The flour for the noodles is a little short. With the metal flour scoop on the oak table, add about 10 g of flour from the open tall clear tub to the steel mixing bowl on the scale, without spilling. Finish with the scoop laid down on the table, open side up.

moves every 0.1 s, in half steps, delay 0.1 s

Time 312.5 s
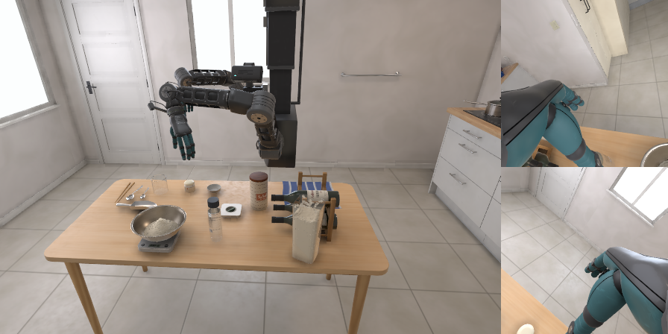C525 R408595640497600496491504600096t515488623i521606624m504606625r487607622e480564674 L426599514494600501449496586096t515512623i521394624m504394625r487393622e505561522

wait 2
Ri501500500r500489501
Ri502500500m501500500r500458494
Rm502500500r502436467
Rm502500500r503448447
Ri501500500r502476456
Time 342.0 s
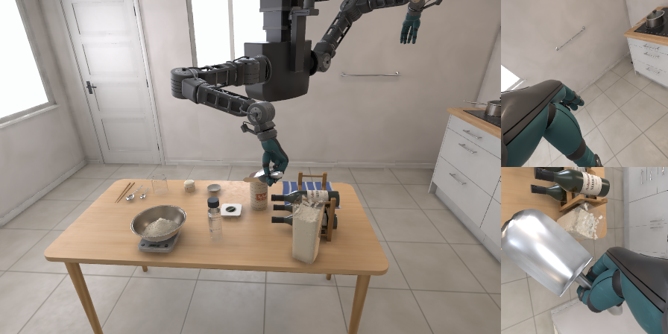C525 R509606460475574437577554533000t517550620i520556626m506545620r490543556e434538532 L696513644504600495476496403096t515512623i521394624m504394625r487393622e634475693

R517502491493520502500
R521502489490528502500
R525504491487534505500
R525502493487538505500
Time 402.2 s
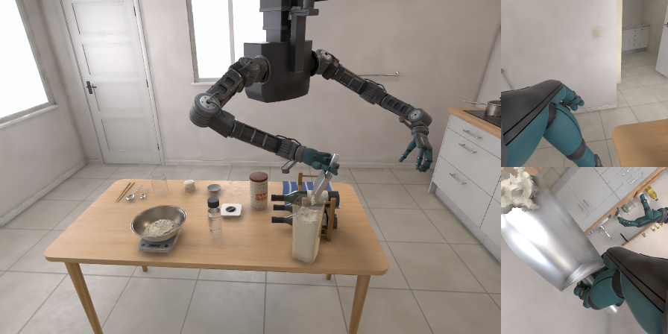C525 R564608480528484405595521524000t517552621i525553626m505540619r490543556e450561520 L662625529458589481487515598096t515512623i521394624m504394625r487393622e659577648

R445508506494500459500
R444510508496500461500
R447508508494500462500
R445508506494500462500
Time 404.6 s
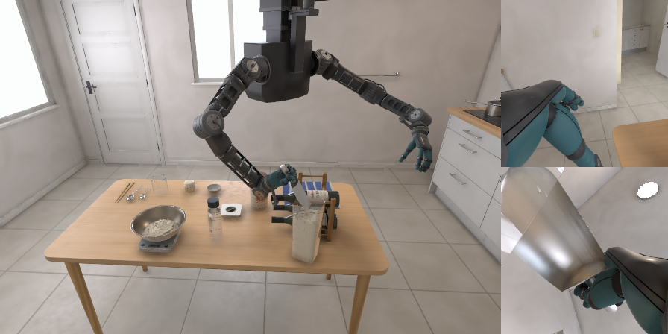C525 R531617485503459409580446526000t516552621i525552626m505540619r490543556e453577526 L662625529458589481487515598096t515512623i521394624m504394625r487393622e659577648

R532482495502502521500
R542476493501502528500
R553472492501504534500
R559468489501504537500
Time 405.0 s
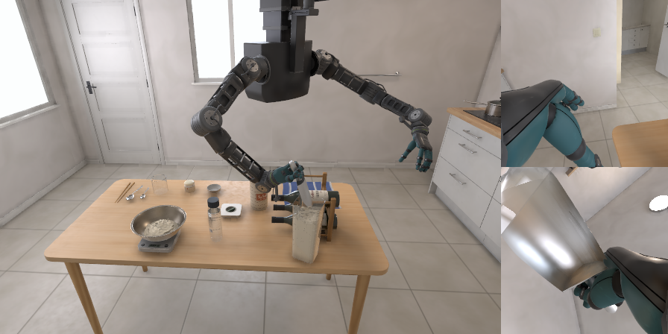C525 R539613483508461408589462524000t516552621i525552626m505540619r490543556e451572524 L662625529458589481487515598096t515512623i521394624m504394625r487393622e659577648

R560466491503504538500
R560466491503504541500e494464486
R563466490503504541500
R562464489503502541500
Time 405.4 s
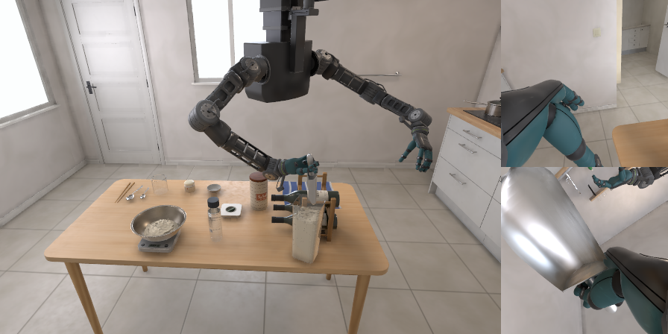C525 R552606481515466407597488520000t516552621i525552626m505540619r490543556e450566522 L662625529458589481487515598096t515512623i521394624m504394625r487393622e659577648

R560468491503502541500
R558472491503502541500
R556478492503502538500
R555486494504502539500
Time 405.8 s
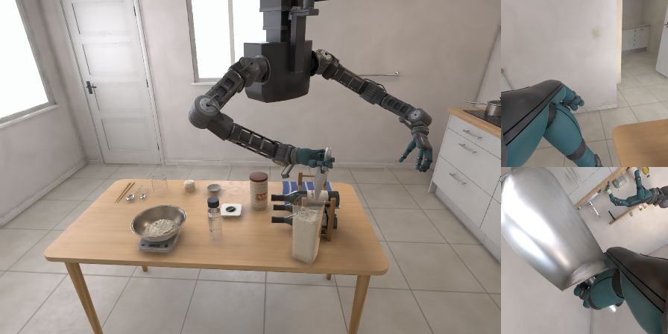C525 R565601480522473406597515519000t516552621i525552626m505540619r490543556e452563520 L662625529458589481487515598096t515512623i521394624m504394625r487393622e659577648

R551496495503500541500
R549502497503498541500
R547508497504498539500e535486477
R545510498504498539500
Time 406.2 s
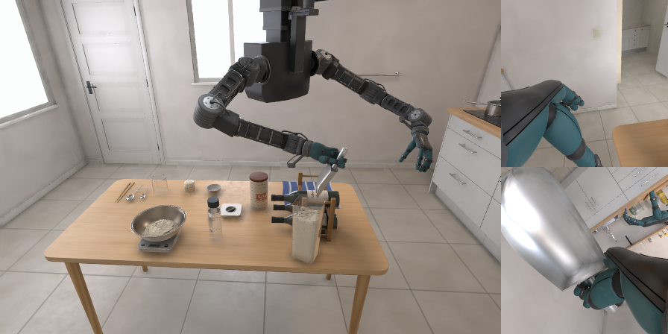C525 R575601479529482406589541520000t516552621i525552626m505540619r490543556e458561516 L662625529458589481487515598096t515512623i521394624m504394625r487393622e659577648

R544512497504498542500
R544514497504498542500
R544512497504500539500
R537514499506500538500
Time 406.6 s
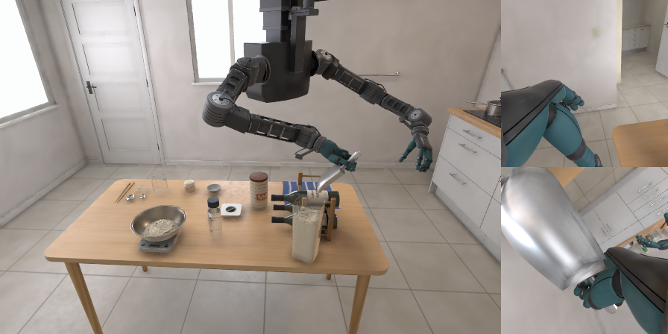C525 R586604479534494406572566522000t516552621i525552626m505540619r490543555e468558511 L662625529458589481487515598096t515512623i521394624m504394625r487393622e659577648

R524514500507502537500
R500518503507504531500
R478522509508508524500
R448526515511512518500
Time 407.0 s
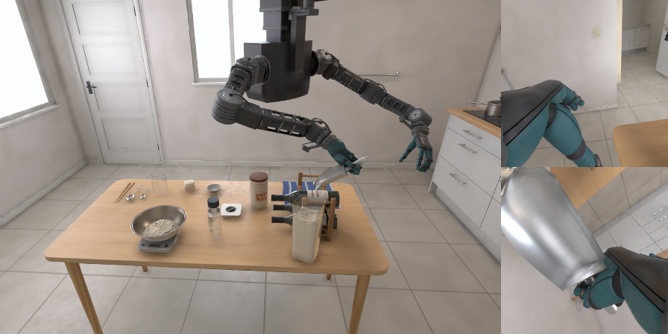C525 R586608479532504405559577524000t516552621i525552626m505540619r490543555e474555509 L662625529458589481487515598096t515512623i521394624m504394625r487393622e659577648

R424528520512516511500e461490507
R405530521513518507500
R398532522511518502500
R395532522511520502500
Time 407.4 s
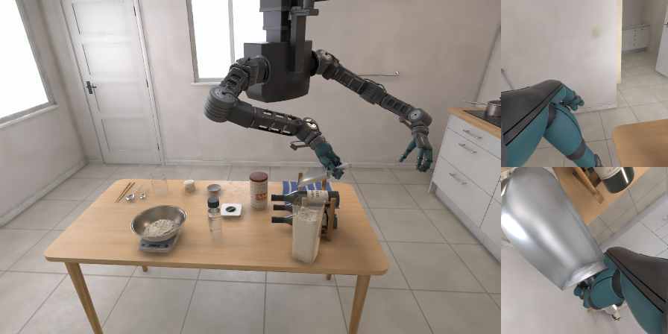C525 R567614483521514403558578523000t516552621i525552626m505540619r490543555e463554511 L662625529458589481487515598096t515512623i521394624m504394625r487393622e659577648

R395532522511520502500
R395532522513520504500
R395532522513520504500
R395532522511520502500
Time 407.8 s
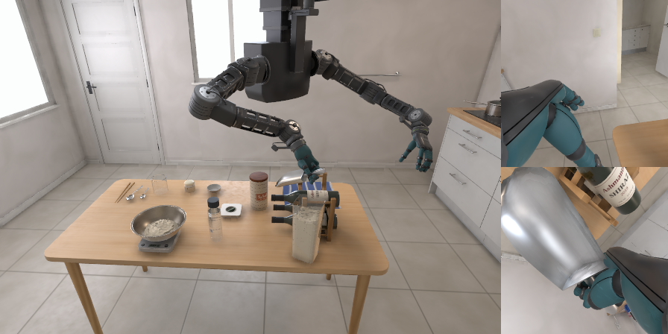C525 R545621488507522403559578522000t516552621i525552626m505540619r490543555e449552518 L662625529458589481487515598096t515512623i521394624m504394625r487393622e659577648

R395532522511520502500
R395534522513520504500
R396534521513520504500
R399536521511520502500
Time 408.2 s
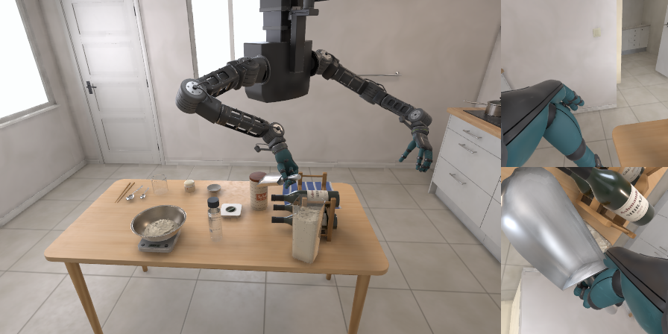C525 R523629493493530405561577520000t516552621i525552626m505540619r490543555e437548526 L662625529458589481487515598096t515512623i521394624m504394625r487393622e659577648

R405538521511518502500
R417548516510516504500
R432558511509514503500
R451570509506510503500
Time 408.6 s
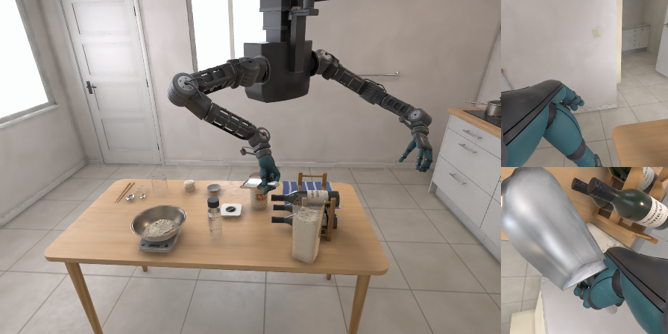C525 R505639496482536409562577518000t516552621i525552626m505540619r490543555e431545532 L662625529458589481487515598096t515512623i521394624m504394625r487393622e659577648

R466580507504508501500
R478590507504506501500
R485594505504506501500e541544470
R486596503504504501500e544544470
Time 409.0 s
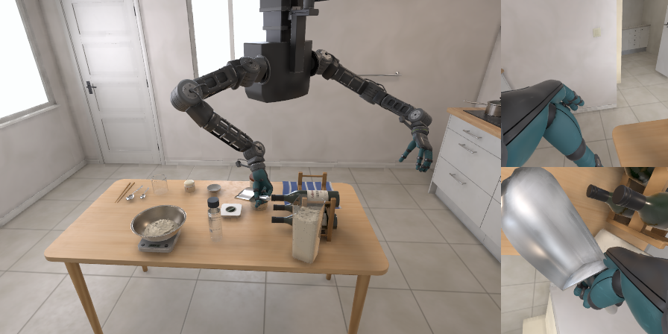C525 R499657498477538411562577517000t516552621i525552626m505540619r490543555e436552527 L662625529458589481487515598096t515512623i521394624m504394625r487393622e659577648

R489594500503504500500
R486596503504504501500
R487594505506504500500
R489592503506504500500
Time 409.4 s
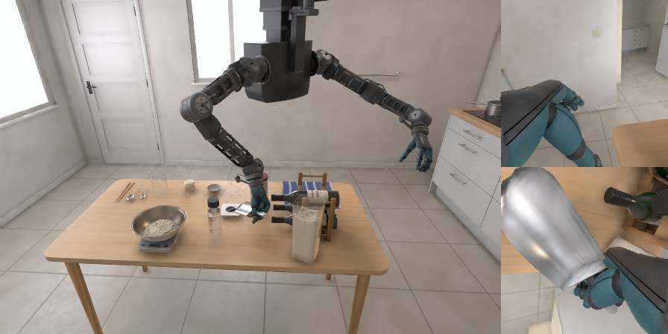C525 R497676498474540412562577517000t516552621i525552626m505540619r490543555e446563523 L662625529458589481487515598096t515512623i521394624m504394625r487393622e659577648

R487588502504504501500
R489576503503504500500
R492560503e533538500
R493542502503502500500
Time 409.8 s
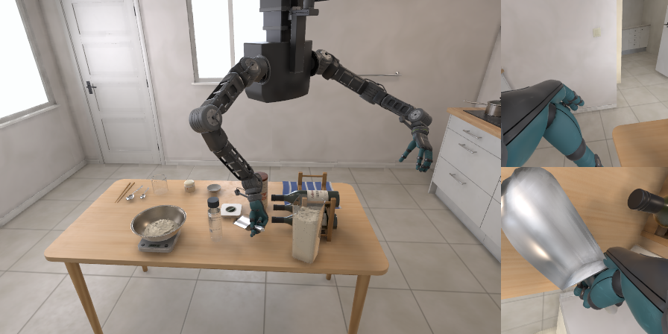C525 R494692499471541413562577516000t516552621i525552626m505540619r490543555e453573523 L662625529458589481487515598096t515512623i521394624m504394625r487393622e659577648

R497528500
hold
hold
hold
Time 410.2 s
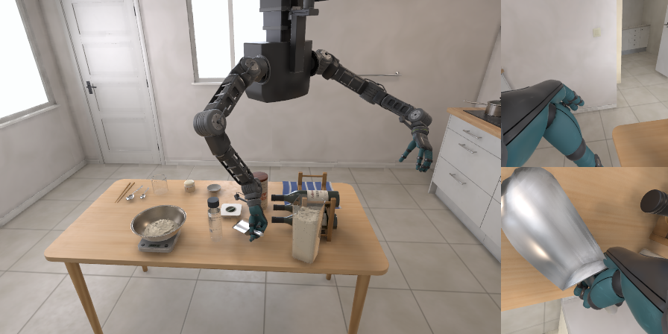C525 R494696499471542414562577516000t516552621i525552626m505540619r490543555e455575524 L662625529458589481487515598096t515512623i521394624m504394625r487393622e659577648

R500500500
hold
R500506500503500500500
R500512500504498501500
R499522501509498503500
R499530504513496504500
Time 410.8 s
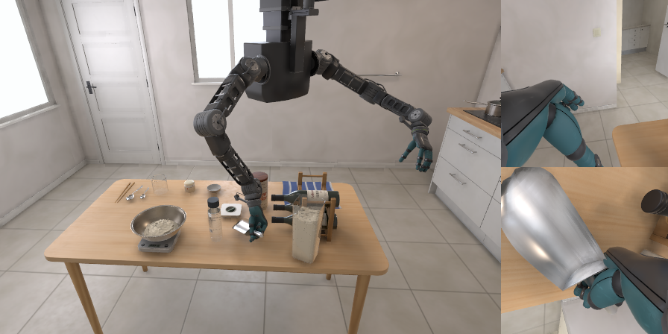C525 R494698499471543415562576518000t516552621i525552626m505540619r490543555e456576524 L662625529458589481487515598096t515512623i521394624m504394625r487393622e659577648

R499532504513496501500
R499530501510498501500
R499526501
R501522501
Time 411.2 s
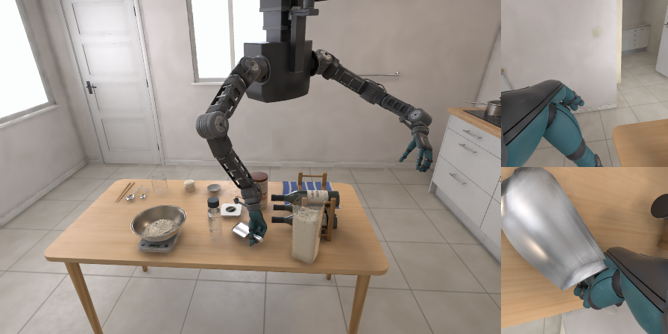C525 R494704499472549417561576525000t516552621i525552626m505540619r490543555e459579524 L662625529458589481487515598096t515512623i521394624m504394625r487393622e659577648

R499516501
R500508500
hold
hold
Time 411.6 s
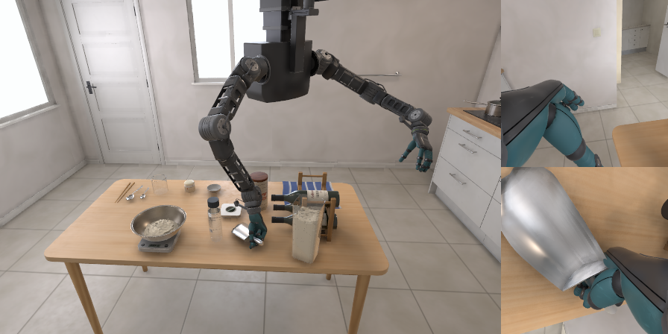C525 R494707500472549418560576525000t516552621i525552626m505540619r490543556e460580525 L662625529458589481487515598096t515512623i521394624m504394625r487393622e659577648

R499502499t509517491i494482492m500498499
Rt503506498i498493498m500499500
R500500500t500499500i500501500m500501500
Rt500497500i499504500m500503500
Rt500495499i499504500m500506500
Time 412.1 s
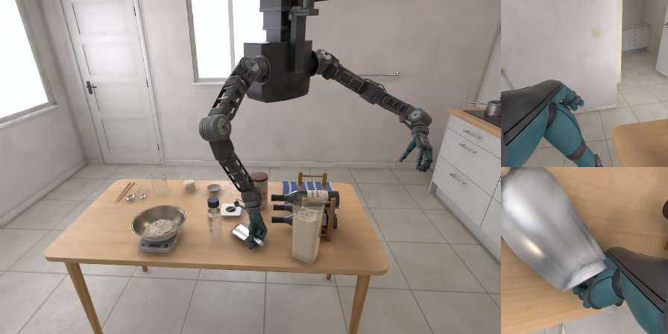C525 R494707500472549418561576525000t516550621i526554627m505540619r490543555e460580525 L662625529458589481487515598096t515512623i521394624m504394625r487393622e659577648

Rt499482501i498512498m500518504r500498505
Rt499477503i498512497m500517506
Rt498481504i498514496m501516506r500497507
Rt499492502i500505499m501514504r500499506
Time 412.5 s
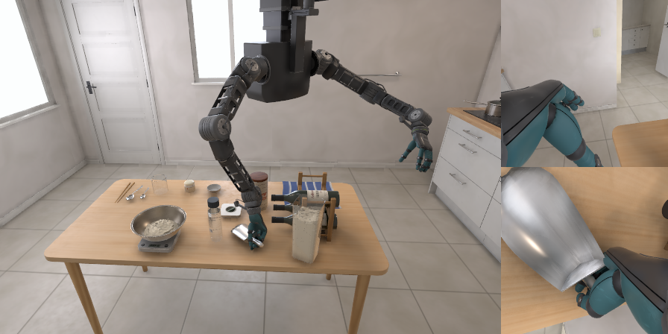C525 R493707500472549418561576525011t516533623i523562624m505556623r490541560e460580525 L662625529458589481487515598096t515512623i521394624m504394625r487393622e659577648

Rm502512503
Rm501510502r500500503
Ri501503502m501504501e492506509
R501502501m500502501e480510519
